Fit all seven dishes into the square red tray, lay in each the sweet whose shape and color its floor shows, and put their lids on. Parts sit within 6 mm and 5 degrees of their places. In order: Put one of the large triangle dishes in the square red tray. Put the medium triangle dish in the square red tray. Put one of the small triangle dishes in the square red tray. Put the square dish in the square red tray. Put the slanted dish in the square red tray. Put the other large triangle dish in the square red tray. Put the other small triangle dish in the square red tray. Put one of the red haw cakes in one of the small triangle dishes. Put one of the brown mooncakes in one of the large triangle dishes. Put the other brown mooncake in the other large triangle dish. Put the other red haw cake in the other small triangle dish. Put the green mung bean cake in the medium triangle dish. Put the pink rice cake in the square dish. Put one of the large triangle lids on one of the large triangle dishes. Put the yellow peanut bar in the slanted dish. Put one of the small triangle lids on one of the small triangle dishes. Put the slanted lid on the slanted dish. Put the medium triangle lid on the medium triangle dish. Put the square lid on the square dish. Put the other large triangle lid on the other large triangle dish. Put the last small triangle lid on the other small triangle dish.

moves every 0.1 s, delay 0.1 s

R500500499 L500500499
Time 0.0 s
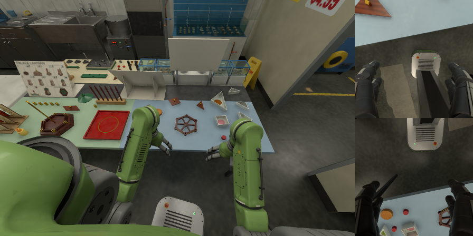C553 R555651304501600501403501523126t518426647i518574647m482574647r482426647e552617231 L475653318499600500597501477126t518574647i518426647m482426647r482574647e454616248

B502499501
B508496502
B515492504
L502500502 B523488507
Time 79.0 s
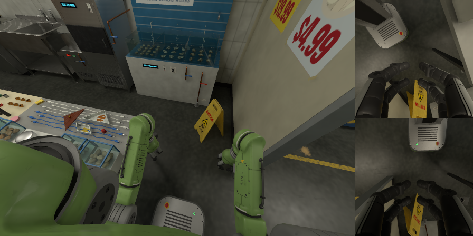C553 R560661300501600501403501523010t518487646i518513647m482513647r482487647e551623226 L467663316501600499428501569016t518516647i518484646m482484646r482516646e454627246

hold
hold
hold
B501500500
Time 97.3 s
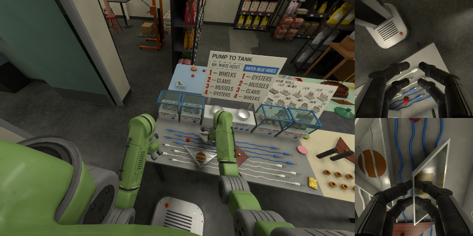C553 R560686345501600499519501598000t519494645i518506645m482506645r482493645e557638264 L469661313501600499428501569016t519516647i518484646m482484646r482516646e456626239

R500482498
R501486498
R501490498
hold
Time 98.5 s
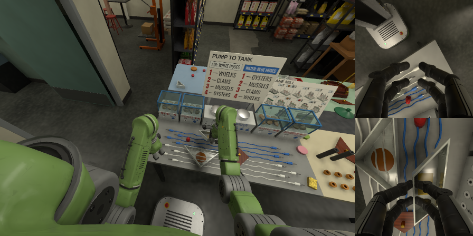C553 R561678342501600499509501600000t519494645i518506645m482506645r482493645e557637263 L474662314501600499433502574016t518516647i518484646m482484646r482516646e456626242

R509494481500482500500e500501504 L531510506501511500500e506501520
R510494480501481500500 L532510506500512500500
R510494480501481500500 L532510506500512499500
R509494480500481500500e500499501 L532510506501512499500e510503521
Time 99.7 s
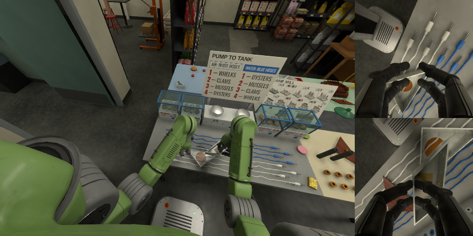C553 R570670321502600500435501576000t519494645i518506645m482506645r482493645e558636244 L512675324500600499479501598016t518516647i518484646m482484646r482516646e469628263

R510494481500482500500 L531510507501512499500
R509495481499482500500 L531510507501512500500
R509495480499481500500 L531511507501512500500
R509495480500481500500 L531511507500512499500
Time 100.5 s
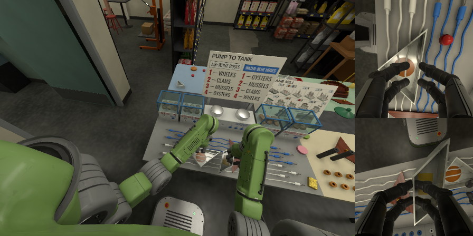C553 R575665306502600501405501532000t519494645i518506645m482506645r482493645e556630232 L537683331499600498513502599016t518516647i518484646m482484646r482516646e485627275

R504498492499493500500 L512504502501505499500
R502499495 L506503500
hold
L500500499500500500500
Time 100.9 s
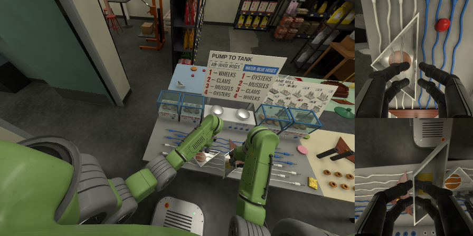C553 R576664303502600500403502524000t519494645i518506645m482506645r482493645e555629230 L542685332499600499519501598016t518516647i518484646m482484646r482516646e487627276

hold
hold
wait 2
R501501498 L501501498
R501502498 L502501498
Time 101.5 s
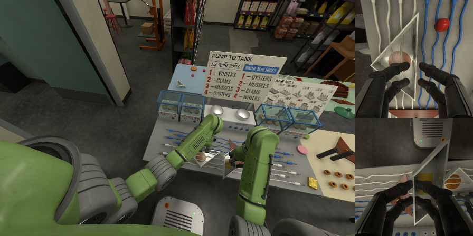C553 R576664304502600500403502524000t519494645i518506645m482506645r482493645e556629230 L542685333500600499519501598016t518516647i518484646m482484646r482516646e487627277

L502501498
hold
hold
hold
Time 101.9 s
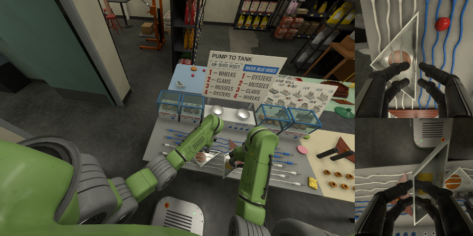C553 R576665304502600500403502524000t519494645i518506645m482506645r482493645e556629230 L542685332500600499519501598016t519516647i518484646m482484646r482516646e487627277

L500503499
L500506500
L500509502500499500500
L500512502
L500514501
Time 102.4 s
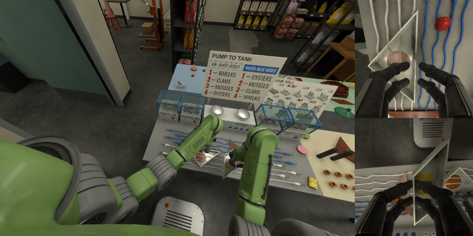C553 R576665304502600500403502524000t519494645i518506645m482506645r482493645e556629231 L542688333500600499518502598016t518516647i518484646m482484646r482516646e488628277

L500515501
L500515500501499500500
L500514499
L501511498
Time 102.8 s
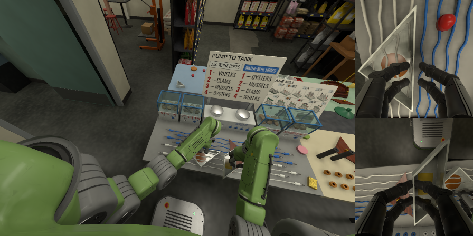C553 R576665303502600500403502524000t519494645i518506645m482506645r482493645e556629230 L542694334499600499517501599016t518516647i518484646m482484646r482516646e488629277

L501507498
L501504498
hold
hold
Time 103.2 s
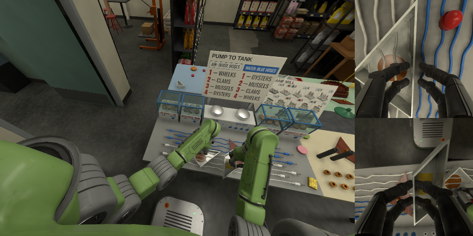C553 R576665303502600500403502524000t519494645i518506645m482506645r482493645e556629230 L542696334499600499517501599016t518516647i518484646m482484646r482516646e488630277

L500500499
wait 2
Lt500495500i500504501m500504501r500496501
hold
Lt500495500i500505500m500504500r500495500
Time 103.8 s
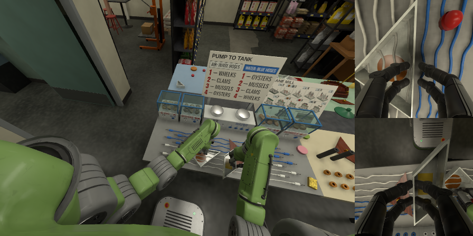C553 R576665303502600500403502524000t519494645i518506645m482506645r482493645e556629230 L542696334500600499517501599010t519513647i518486647m482486647r482513647e488630277

Rt500527482i500460467 Lt500495500i500506500m500506500r500494500
Lt500495500i500506500m500506500r500494500
Lt500495500i500506500r500494500
Lt500497498i500506497m500505497r500495497
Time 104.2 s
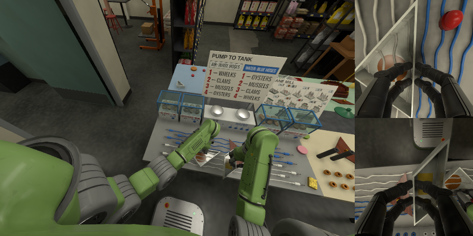C553 R576665304502600500403502524000t519493645i518506645m482506645r482493645e556629231 L542696334500600499517501599001t519508647i518491648m482490648r482508648e488630277

Lt500485492i500522487m500522488r500479488
Lt500475484i500537474m500536475r500465475
Lt500470479i500542467m500541468r500459467
R501500498 Li500541468m500540469r500460468
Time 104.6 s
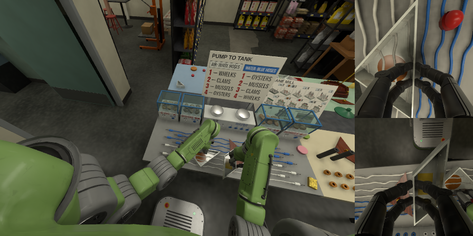C553 R576665303502600500403502524000t519493645i518506645m482506645r482493645e556629230 L542697334499600499517501599000t519506646i518493646m482493645r482506646e488630277

Lr500460469
hold
L501499498t500472481
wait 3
L500497498
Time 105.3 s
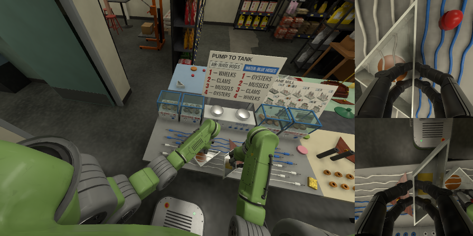C553 R576664303502600500403502524000t519493645i518506645m482506645r482493645e556629230 L542696334499600499517501598000t519506645i518493646m482493645r482506645e488630277

L501493498
L501488498
L501484499
L500480499
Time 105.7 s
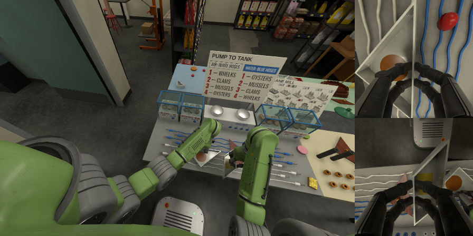C553 R576664303502600500403502524000t519493645i518506645m482506645r482493645e556629230 L542692334500600499517501599000t519505645i518493646m482493645r482505645e488629277

L500478498
L501477498
L501476498
L498477498
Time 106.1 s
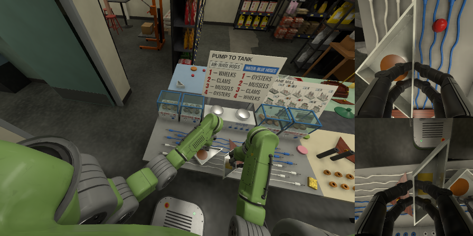C553 R576664303502600500403502524000t519493645i518506645m482506645r482493645e556629230 L542682334500600500517500599000t519505645i518493646m482493645r482505645e488626277

L494479498
L491484497499495501500
L489490496499490501500
L486494496500487500500
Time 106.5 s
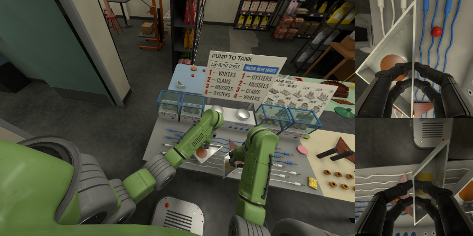C553 R576664303502600500403502524000t519493645i518506645m482506645r482493645e556629230 L538675333500600499510501599000t519505645i518493646m482493645r482505645e486624276

L484497496500485500500
L482497496500484501500i500541467r500461470
L480496495499484501500
L480496495499484500500
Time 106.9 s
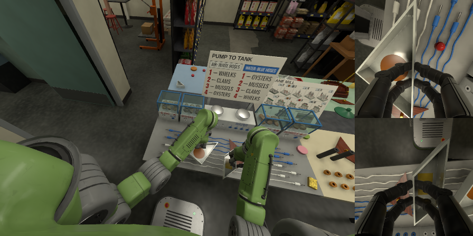C553 R576664303502600500403502524000t519493645i518506645m482506645r482493645e556629230 L531674332500600500491500600000t519505645i518493646m482493645r482505645e482626274

L480497495500484500500
L480496495500484501500
L480496495499484501500
L481496495499484501500
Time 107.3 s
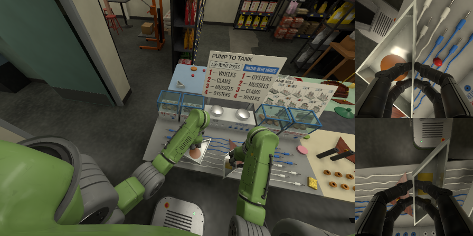C553 R576664304502600500403502524000t519493645i518506645m482506645r482493645e556629231 L521672330500600499465501594000t519505645i518493646m482493645r482505645e475627270

L481496496500484500500
L480496496500484500500
L480496495499484501500
L480496495499484501500
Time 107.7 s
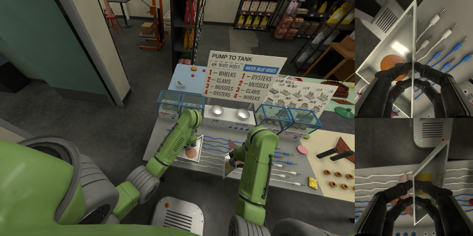C553 R576664304502600500403502524000t519493645i518506645m482506645r482493645e556629231 L513671329501600499444501583000t519505645i518493646m482493645r482505645e471628266

L480496495500484500500
L480496496500484500500
L480497496500484501500
L480497495499484501500e493497497
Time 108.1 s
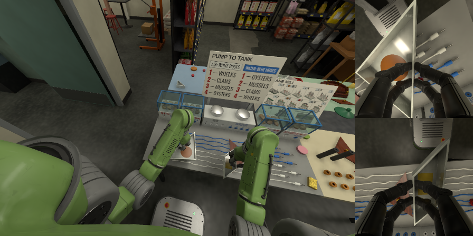C553 R577664304502600500403502524000t519493645i518506645m482506645r482493645e556629231 L505669328501600499428501570000t519505645i518493646m482493645r482505645e468629263

L480497495499484500500
L480496495500484500500
L480496495500484501500
L481496495500484501500
